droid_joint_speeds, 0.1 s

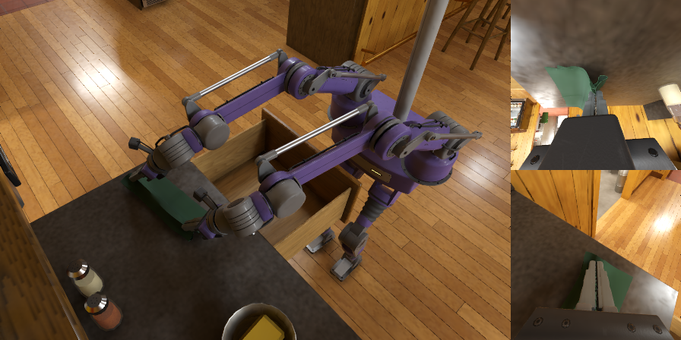R joints 0 55 84 -42 63 -108, 755 -316 309, 37 -59 -72, -85 -52 0, 2. L joints -8 55 85 42 63 105, 726 -76 309, 28 -66 -70, 93 37 3, 2. Torso joints 281. Camera 919 422 1149, -42 -49 -77, -77 64 1

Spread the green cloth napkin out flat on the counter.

[0.03, 0.13, 0.15, 0.11, -0.23, -0.33, 0.85, 0.00, 0.18, 0.14, -0.05, -0.14, 0.31, 0.85, 0.000]
